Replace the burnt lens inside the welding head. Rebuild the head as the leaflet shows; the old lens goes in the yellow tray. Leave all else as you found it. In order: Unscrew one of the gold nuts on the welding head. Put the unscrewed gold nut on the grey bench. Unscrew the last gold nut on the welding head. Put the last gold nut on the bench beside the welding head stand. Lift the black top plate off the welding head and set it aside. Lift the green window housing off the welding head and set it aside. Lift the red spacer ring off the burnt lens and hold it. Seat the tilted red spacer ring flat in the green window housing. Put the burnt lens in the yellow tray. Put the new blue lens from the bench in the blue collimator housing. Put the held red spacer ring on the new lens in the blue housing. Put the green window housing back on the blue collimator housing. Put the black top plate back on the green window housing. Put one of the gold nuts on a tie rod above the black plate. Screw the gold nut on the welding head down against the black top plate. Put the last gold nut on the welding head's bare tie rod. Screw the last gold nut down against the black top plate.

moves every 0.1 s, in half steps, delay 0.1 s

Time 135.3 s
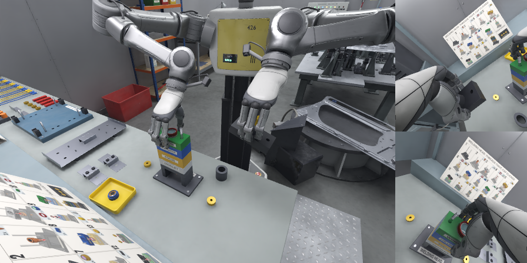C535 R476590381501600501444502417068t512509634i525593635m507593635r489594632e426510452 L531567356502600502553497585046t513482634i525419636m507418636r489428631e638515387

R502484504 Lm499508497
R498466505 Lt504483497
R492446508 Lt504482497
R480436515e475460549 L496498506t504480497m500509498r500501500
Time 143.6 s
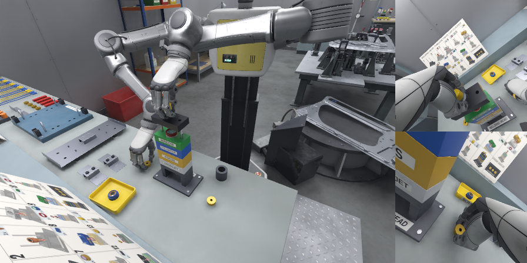C535 R442637400500600500444500417021t516532634i524569635m507570636r489564632e409538476 L476567382507600501551495586019t516464633i525430635m506428635r489434631e579513388

R503486501t501518495 Lt501481493
R503476501t501518495 Lt501481493
R505466502t502519494 Lt501481493
R505464502t502520494e494474511 Lt501481493
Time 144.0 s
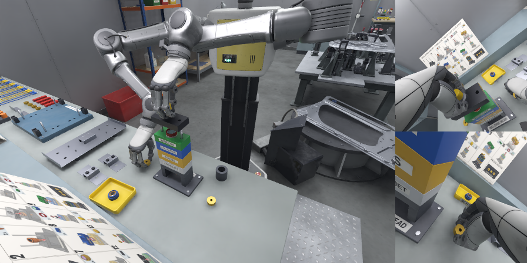C535 R442633400500600500444500417021t515531634i525568635m507569636r489562632e408535477 L475567382507600501551495586019t516464633i525430635m506428635r489434631e579513388

R504472500t502522492i498488496m499490496 Lt501481493
R504486500t502522492 Lt501481493
Rt502522493 Lt501481493
R503498501t502522493 Lt501481493
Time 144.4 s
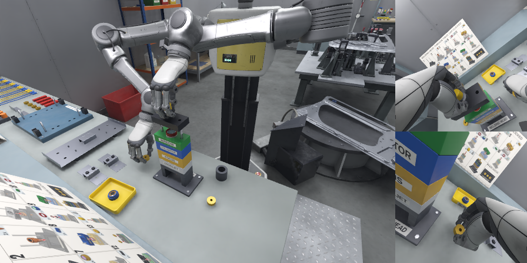C535 R442628400500600500444500417021t516532634i525568635m506570636r489562632e408532477 L476567382507600501551495586019t516464633i525430635m506428635r489434631e579513388

Rt502522493 Lt501481493
Rt502522493 Lt501481493
Rt502522493 Lt501481493
Rt502522493 Lt501481493
Rt502522493 L505498502t501481493
Rt502522493 Lt501481493
Rt502522493 Lt501481493i499514496
Rt502522493 Lt500481494
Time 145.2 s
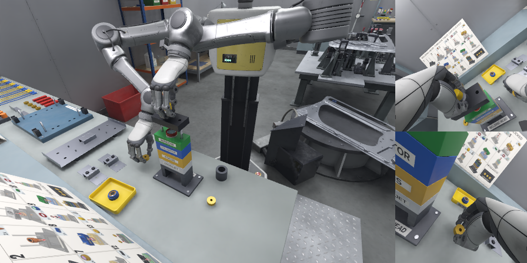C535 R442628400500600500444500417021t516532634i525568635m506570636r489562632e408531477 L476567382507600501551495586019t516464633i525430635m506428635r489434631e579513387

Rt502522493 Lt500481494
Rt502522493 Lt500481493i498513496
Rt501522493 Lt501481493
Rt501522493 L503498503497500499500t501481493
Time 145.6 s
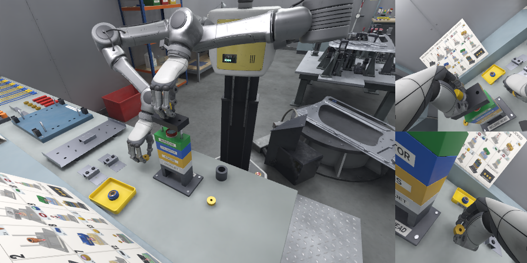C535 R442628400500600500444500417021t516532634i525568635m506570636r489562632e408531477 L476567382507600501551495586019t516464633i526430635m506428635r489434631e579513387

Rt501522493 L503498503495496498500t501481493
Rt501522493 L502496504495494498500t501481493
Rt501522493 L502496504495492498500t501481493
Rt501522493 L502498504495494498500t501481493
